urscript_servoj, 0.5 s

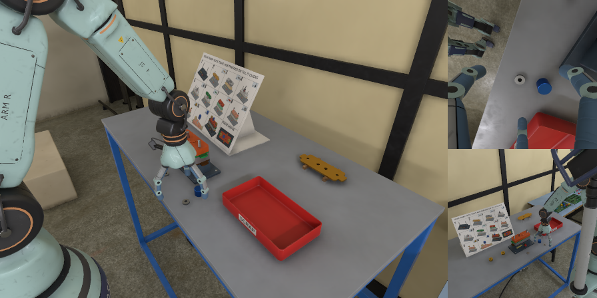R joints -19 15 128 -7 32 24, 350 118 55, 2 -3 -100, 100 2 2, 123, tips 0 -69 147, 60 35 147, -61 35 147. Torso joints 307. Base. Camera 185 -496 568, 37 76 -53, 89 -46 -4
servoj([-0.3392, 0.2546, 2.2287, -0.1149, 0.5634, 0.4126])
rq_move(34)
set_thumb([0.000, -0.069, 0.147])
set_index([0.060, 0.035, 0.147])
set_middle([-0.061, 0.035, 0.147])
set_torso([0.307])
set_base([0.000, 0.000, 0.0000])

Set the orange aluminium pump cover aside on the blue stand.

servoj([-0.4285, 0.1921, 1.9899, -0.0807, 0.8710, 0.4208])
rq_move(83)
set_thumb([0.000, -0.057, 0.147])
set_index([0.048, 0.028, 0.147])
set_middle([-0.046, 0.027, 0.147])
